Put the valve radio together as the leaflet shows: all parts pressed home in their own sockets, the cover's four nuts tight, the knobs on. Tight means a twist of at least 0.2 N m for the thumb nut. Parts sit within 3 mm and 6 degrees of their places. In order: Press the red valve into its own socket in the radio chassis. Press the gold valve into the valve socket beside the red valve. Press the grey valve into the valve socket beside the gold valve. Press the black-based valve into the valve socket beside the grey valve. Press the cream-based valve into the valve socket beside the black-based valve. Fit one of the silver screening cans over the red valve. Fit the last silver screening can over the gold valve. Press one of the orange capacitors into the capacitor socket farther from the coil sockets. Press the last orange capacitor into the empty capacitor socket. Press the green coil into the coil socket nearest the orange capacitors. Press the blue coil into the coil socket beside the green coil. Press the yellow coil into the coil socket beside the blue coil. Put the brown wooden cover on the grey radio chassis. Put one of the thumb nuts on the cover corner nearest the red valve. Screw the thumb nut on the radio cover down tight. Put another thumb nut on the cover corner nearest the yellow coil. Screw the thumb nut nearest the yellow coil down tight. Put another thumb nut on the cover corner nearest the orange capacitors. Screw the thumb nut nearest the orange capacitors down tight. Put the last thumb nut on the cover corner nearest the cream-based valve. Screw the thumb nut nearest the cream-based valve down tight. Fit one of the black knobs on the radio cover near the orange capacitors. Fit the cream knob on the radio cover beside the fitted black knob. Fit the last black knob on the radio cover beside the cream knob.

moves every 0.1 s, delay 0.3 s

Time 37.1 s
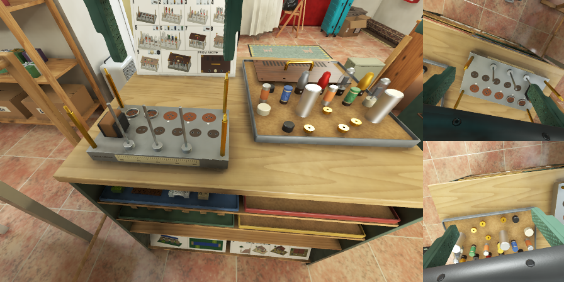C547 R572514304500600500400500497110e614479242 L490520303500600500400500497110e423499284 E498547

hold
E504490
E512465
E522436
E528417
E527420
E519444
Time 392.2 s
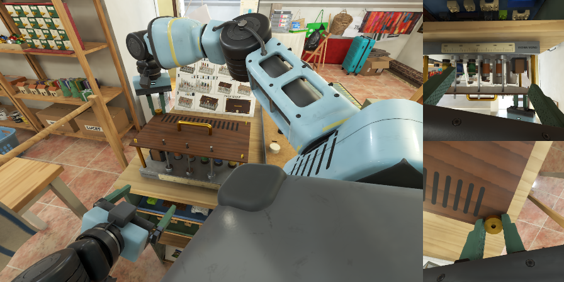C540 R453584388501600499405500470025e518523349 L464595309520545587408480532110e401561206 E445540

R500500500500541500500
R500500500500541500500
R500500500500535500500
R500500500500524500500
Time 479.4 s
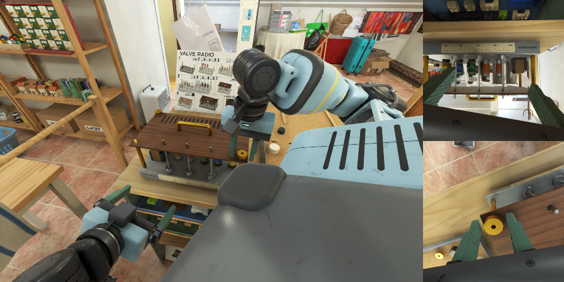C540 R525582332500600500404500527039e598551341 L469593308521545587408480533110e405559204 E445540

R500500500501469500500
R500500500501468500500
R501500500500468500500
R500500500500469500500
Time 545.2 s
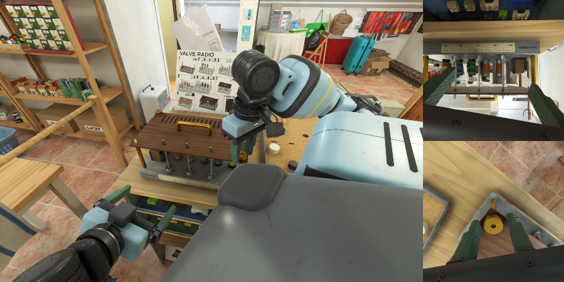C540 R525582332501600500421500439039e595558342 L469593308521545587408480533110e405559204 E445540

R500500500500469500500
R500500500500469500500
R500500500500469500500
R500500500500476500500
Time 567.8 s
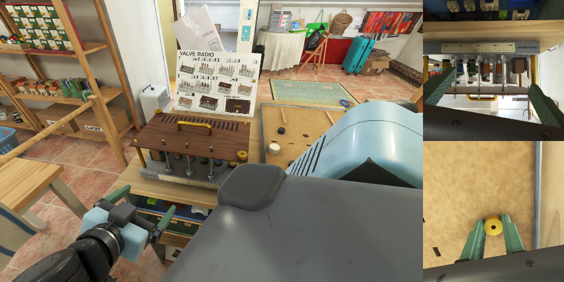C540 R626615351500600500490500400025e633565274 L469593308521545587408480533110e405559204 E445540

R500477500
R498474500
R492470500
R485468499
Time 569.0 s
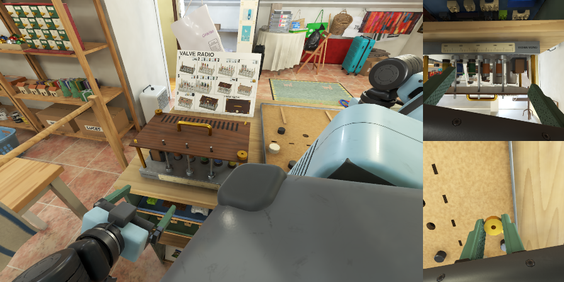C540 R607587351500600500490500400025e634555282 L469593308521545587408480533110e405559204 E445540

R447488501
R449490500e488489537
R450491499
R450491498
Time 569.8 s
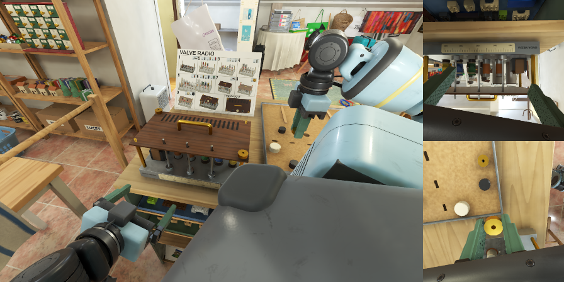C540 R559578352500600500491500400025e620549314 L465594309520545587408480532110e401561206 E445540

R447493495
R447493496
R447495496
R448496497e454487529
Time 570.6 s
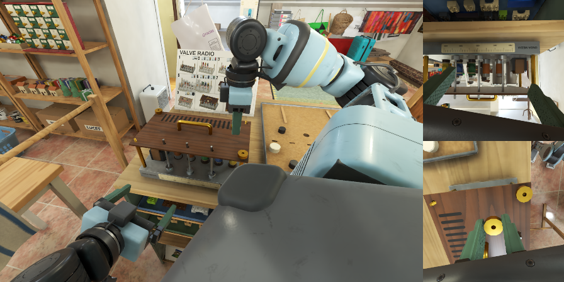C540 R514572348500600500491500400025e587543348 L465594309520545587408480532110e401560205 E445540

R448493502
R451502503e456484505
R452502503
R454502502
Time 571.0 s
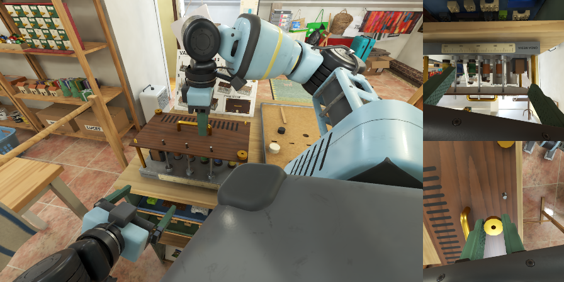C540 R497570345500600500490500400025e571533353 L469592308521545587408479533110e405559204 E445540

R457502502
R461503502
R465503503e466500497
R468502504
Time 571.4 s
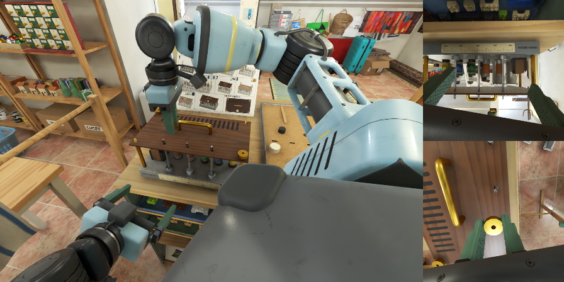C540 R472572347500600500490500400025e547529356 L465594309520545587408480532110e401561205 E445540

R471502502
R475503500
R479501501
R483500502
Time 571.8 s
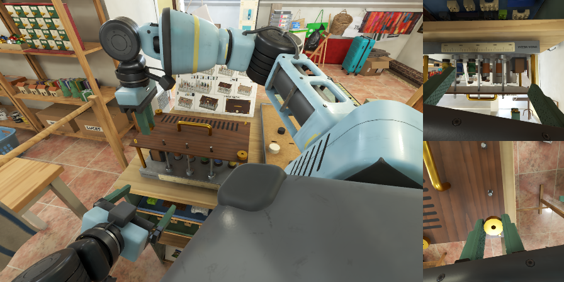C540 R461571347500600500490500400025e537526352 L469592308521545587408479533110e405559204 E445540

R488501501
R492501500
hold
R499500500
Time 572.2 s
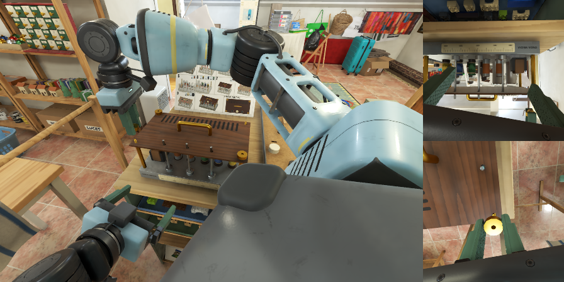C540 R451572348500600500490500400025e528525350 L469593308521545587408480533110e405559204 E445540

hold
hold
hold
hold
hold
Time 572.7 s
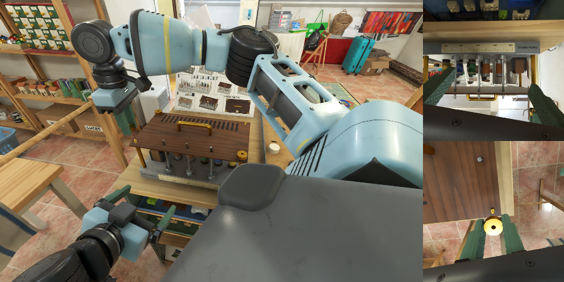C540 R449572348500600500490500400025e526525349 L469593308521545587408480533110e405559204 E445540

R501503500
R501507501
R501510501
R501510500
R501510500
R501510501
R500508501
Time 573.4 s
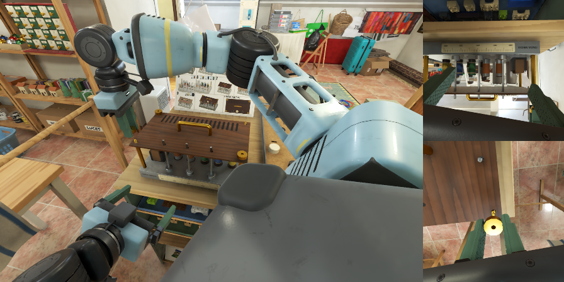C540 R449574348500600500490500400025e526526350 L469593308521545587408480533110e405559204 E445540

R500505500e500506501
R500502500 Le500500500
Re500502501
hold
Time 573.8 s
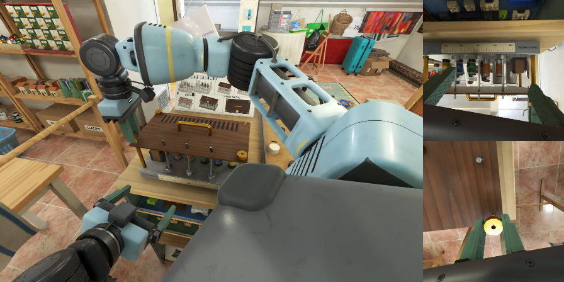C540 R450579348500600500490500400025e527528350 L469593308521545587408480533110e405559204 E445540

R501505500
hold
hold
hold
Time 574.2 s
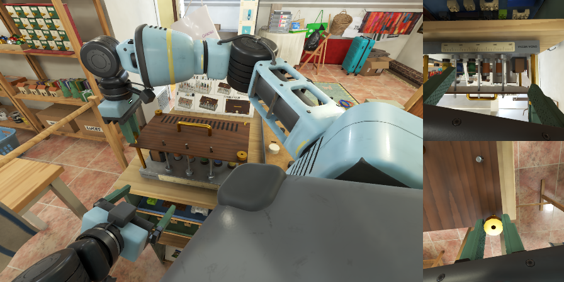C540 R450580348500600500490500400025e526529351 L469593308521545587408480533110e405560204 E445540

hold
R500500499
hold
hold
R500501500
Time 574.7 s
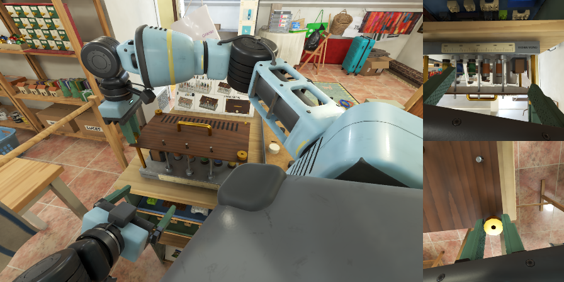C540 R450579348500600500490500400025e527529351 L469593308521545587408480533110e405560204 E445540

hold
R499502500
hold
R500501500
R501501500
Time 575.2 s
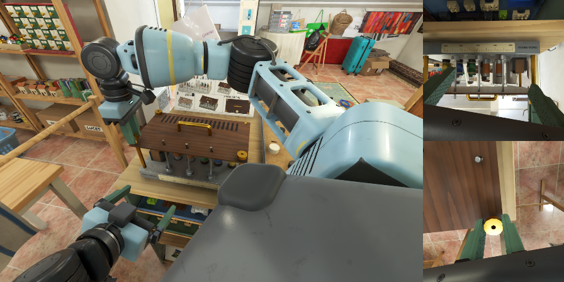C540 R450580348500600500490500400025e527529351 L469593308521545587408480533110e405560204 E445540

R500502500
R500502499
R500502499
hold
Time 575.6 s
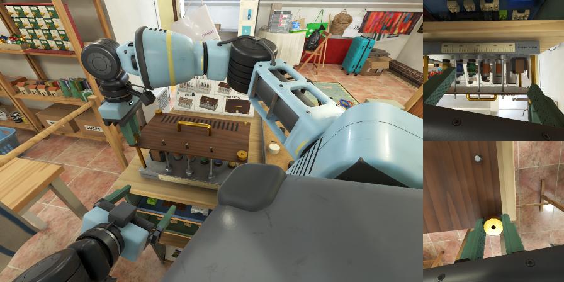C540 R450580348500600500490500400025e527529351 L469593308521545587408480533110e405560204 E445540

R500501500
R500501500
R500502500
hold
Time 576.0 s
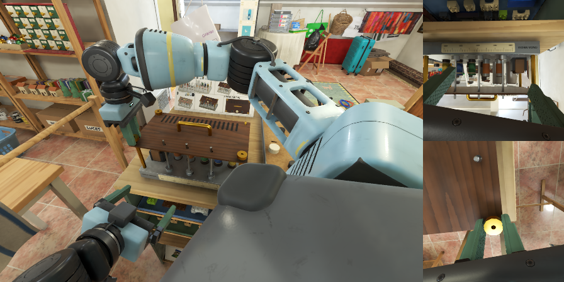C540 R450581348500600500490500400025e527529351 L469593308521545587408480533110e405560204 E445540

R500501500
hold
hold
R500500500500500500514
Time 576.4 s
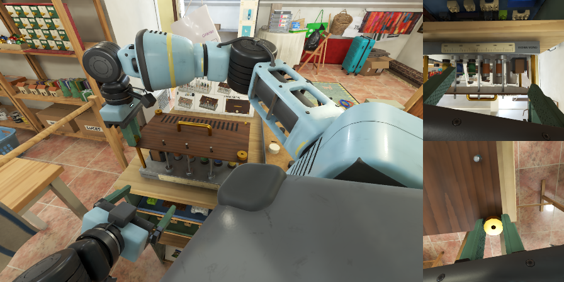C540 R450582348500600500490500400025e527530351 L469593308521545587408480533110e405560204 E445540

R500500500500500500508
hold
hold
hold
hold
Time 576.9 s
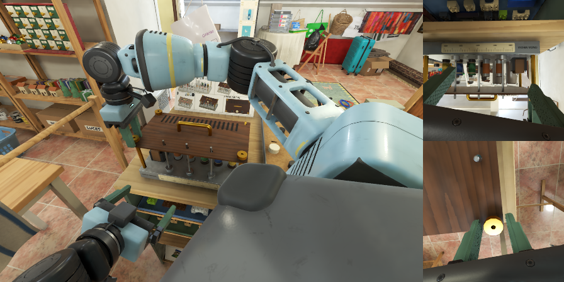C540 R450582348500600500490500400033e527530351 L469593308521545587408480533110e405560204 E445540

R499500500
hold
R500500500
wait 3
R500500500500500500497
hold
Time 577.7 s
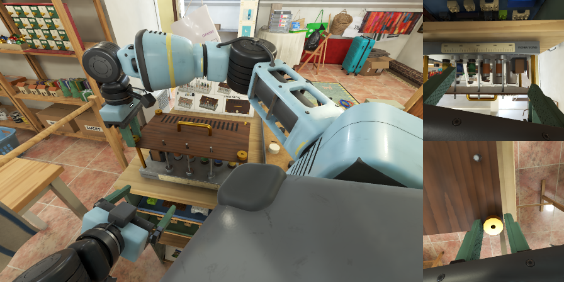C540 R449582348500600500490500400033e526530351 L469593308521545587408480533110e405560204 E445540

R500500500500500500497
hold
R500500500500500500497
hold
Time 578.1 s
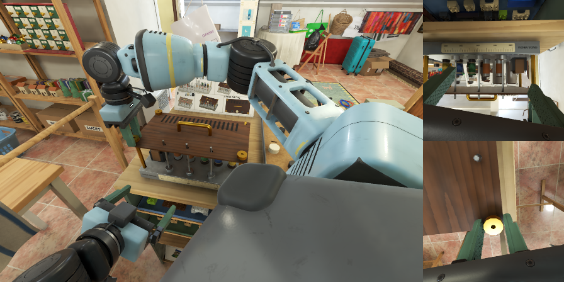C540 R449582348500600500490500400027e526530351 L469593308521545587408480533110e405560204 E445540

R500500500500500500497
hold
hold
R500500500500500500497
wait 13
R500500500500503500500
R500500500500509500500
R500500500500514500500
R500500500500516500500
R500500500500516500500
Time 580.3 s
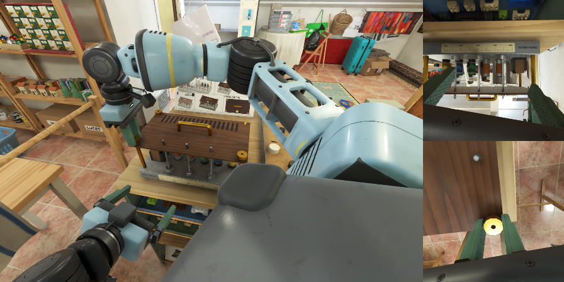C540 R449582348500600500489500401025e526530351 L469593308521545587408480533110e405560204 E445540

R500500500500516500500
R500500500500516500500
R500500500500515500500
R500500500500515500500
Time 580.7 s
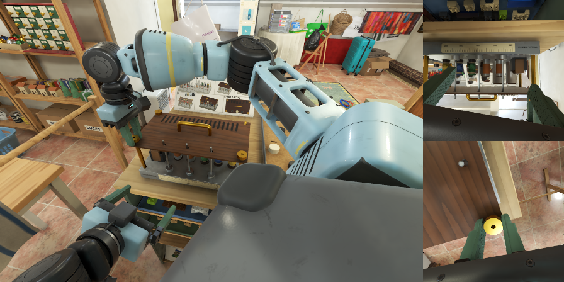C540 R449582348500600500467500406025e526529351 L469593308521545587408480533110e405560204 E445540

R500500500500516500500
R500500500500516500500
R500500500500515500500
R500500500500515500500
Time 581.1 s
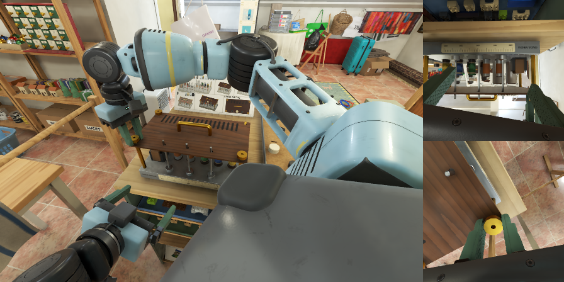C540 R449582348500600500446500416025e526528350 L469593308521545587408480533110e405560204 E445540

R500500500500515500500
R500500500500516500500
R500500500500516500500
R500500500500515500500
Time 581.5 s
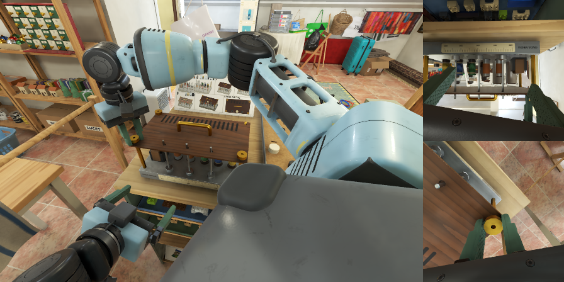C540 R449582348500600500428500430025e527527350 L469593308521545587408480533110e405560204 E445540

R500500500500515500500
R500500500500512500500
R500500500500506500500
hold
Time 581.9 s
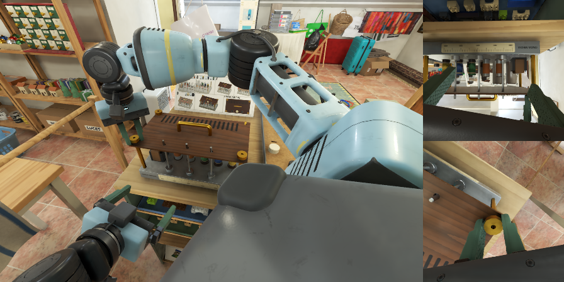C540 R449582348500600500414500449025e527526350 L469593308521545587408480533110e405560204 E445540

hold
R500500500500507500500
R500500500500519500500
R500500500500528500500
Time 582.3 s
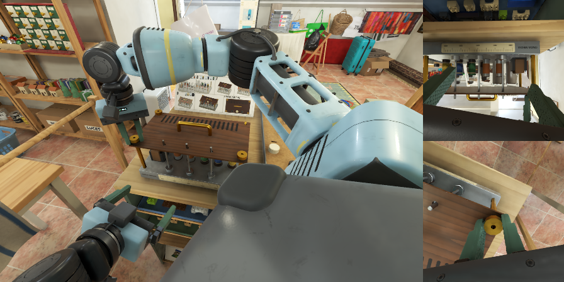C540 R449582348500600500409500459025e527526350 L469593308521545587408480533110e405560204 E445540

R500500500500531500500
R500500500500531500500
R500500500500531500500
R500500500500531500500
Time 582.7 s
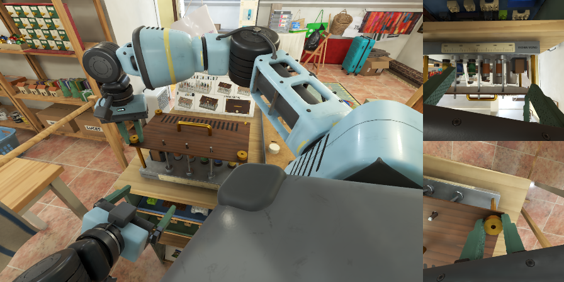C540 R449582348500600500402500482025e527525350 L469593308521545587408480533110e405560204 E445540

R500500500500531500500
R500500500500531500500
R500500500500531500500
R500500500500531500500
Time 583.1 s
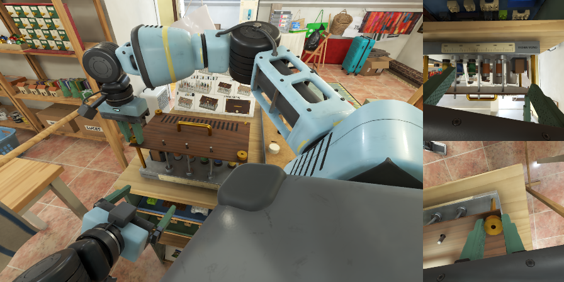C540 R449582348500600500404500528025e527523349 L469593308521545587408480533110e405560204 E445540

R500500500500532500500
R500500500500525500500
R500500500500512500500
hold
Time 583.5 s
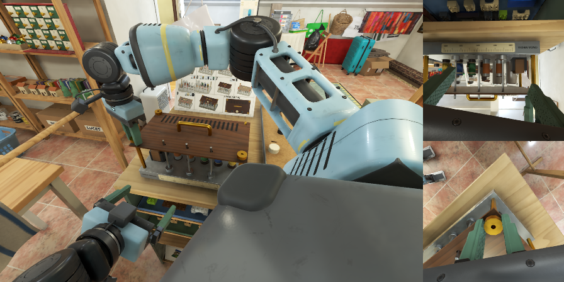C540 R449582348500600500426500568025e526521348 L469593308521545587408480533110e405560204 E445540

hold
R500500500500500500514
hold
hold
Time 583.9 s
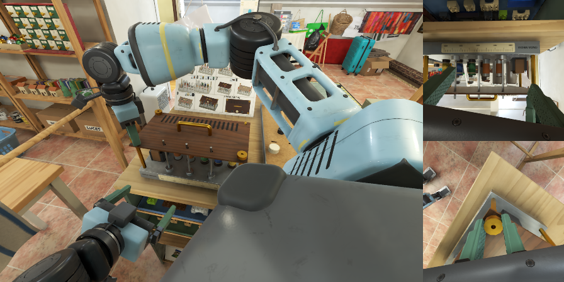C540 R449582348500600500444500583025e526520348 L469593308521545587408480533110e405560204 E445540

hold
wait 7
R500500500500493500500
R500500500500481500500
R500500500500472500500
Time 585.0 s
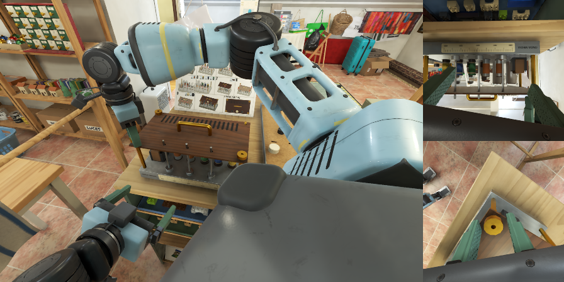C540 R449582348500600500444500583039e526520348 L469593308521545587408480533110e405560204 E445540

R500500500500469500500
R500500500500469500500
R500500500500469500500
R500500500500469500500
